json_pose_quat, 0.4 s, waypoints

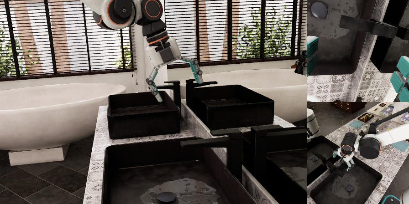R 266 -622 1224, 0 -34 -94, 1 -94 34, 120. Camera -638 -438 1424, 96 -11 -24, -13 -99 -6
{"arm": {"position": [0.266, -0.622, 1.224], "rotation": [0.174, 0.985, 0.004, -0.001], "gripper": 0.120}}

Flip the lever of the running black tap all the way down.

{"done": true}
